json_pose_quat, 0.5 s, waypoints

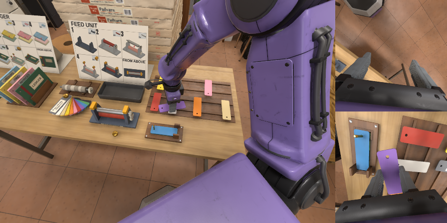R 450 -221 93, 0 0 -100, 97 -26 0, 39. L 371 416 253, 0 0 -100, 0 100 0, 94. Base. Head -27 56. Camera 113 -32 618, 50 -25 -83, -45 -89 0
{"right": {"position": [0.450, -0.221, 0.093], "rotation": [0.000, 0.793, 0.609, 0.000], "gripper": 0.039}, "left": {"position": [0.371, 0.416, 0.253], "rotation": [0.000, 0.000, 1.000, 0.000], "gripper": 0.094}, "base": [0.000, 0.000, 0.000], "head": [-0.471, 0.979]}

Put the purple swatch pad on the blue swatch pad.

{"right": {"position": [0.392, -0.153, 0.090], "rotation": [-0.002, 0.889, 0.458, -0.001], "gripper": 0.034}}
